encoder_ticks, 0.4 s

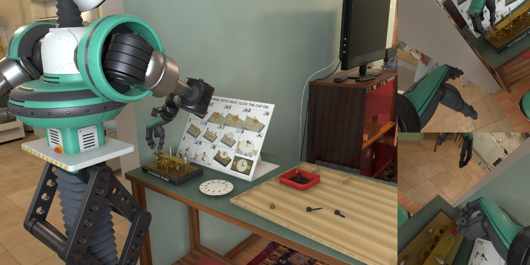R joints 62 -4 -86 58 89 -52 -46, 414 198 920, 0 -1 -100, -14 99 -1, 20, tips 15 31 124, 24 67 126, 6 65 126, -10 40 66, -21 39 59. L joints -57 20 37 138 45 -53 -8, 229 382 941, 0 0 -100, -100 0 0, 96, tips 15 12 123, 21 -106 124, 4 -106 125, -13 -107 122, -28 -104 102. Torso joints 397. Base. Camera -470 -890 1390, 69 66 -29, 68 -73 -5
2759,2008,1073,2703,3056,1457,1520,20,15,31,124,24,67,126,6,65,126,-10,40,66,-21,39,59,1402,2280,2466,3624,2563,1440,1959,96,15,12,123,21,-106,124,4,-106,125,-13,-107,122,-28,-104,102,397,0,0,2048

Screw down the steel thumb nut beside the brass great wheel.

2703,2076,1071,2910,2586,1493,2224,2,16,45,120,23,58,124,6,55,123,-10,41,63,-20,39,56,1402,2280,2466,3623,2563,1440,1959,96,15,12,123,21,-106,124,4,-106,125,-13,-107,122,-28,-104,102,397,0,0,2048
